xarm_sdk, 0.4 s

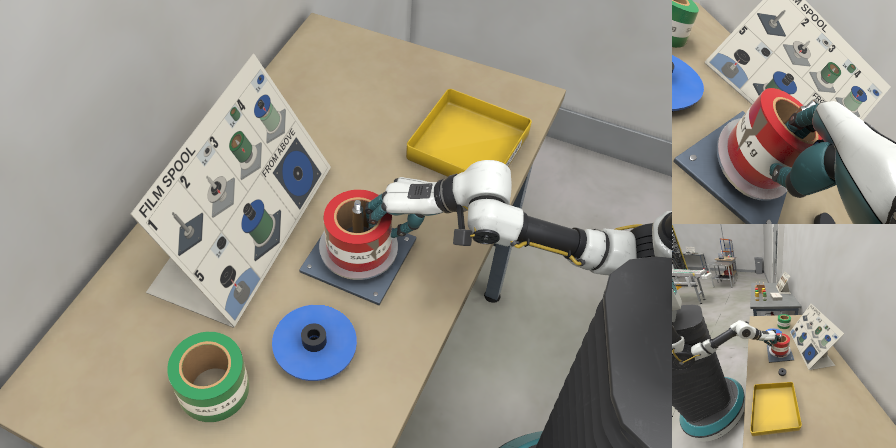R 489 -283 99, 34 -4 -94, 93 -9 35, 19, tips 15 33 124, 24 66 125, 6 67 125, -10 40 62, -21 40 56. Base. Camera 424 576 1251, 11 -60 -80, -99 -14 -3
arm.set_servo_cartesian([488.5, -282.5, 99.4, 159.8, 0.2, 84.6])
arm.set_gripper_position(168)
arm.move_thumb(14.8, 32.7, 123.6)
arm.move_index(24.2, 66.2, 124.9)
arm.move_middle(6.0, 67.2, 125.1)
arm.move_ring(-9.9, 40.5, 62.2)
arm.move_little(-21.0, 39.7, 56.0)
base.move(0.0, 0.0, 0.0)

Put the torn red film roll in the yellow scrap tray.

arm.set_servo_cartesian([489.4, -281.9, 174.0, 158.9, 0.1, 84.7])
arm.set_gripper_position(38)
arm.move_thumb(20.4, 71.8, 102.0)
arm.move_index(21.1, 44.5, 116.6)
arm.move_middle(5.1, 45.7, 114.6)
arm.move_ring(-9.8, 41.4, 57.8)
arm.move_little(-21.3, 40.8, 52.7)
base.move(0.0, -0.1, 0.0)
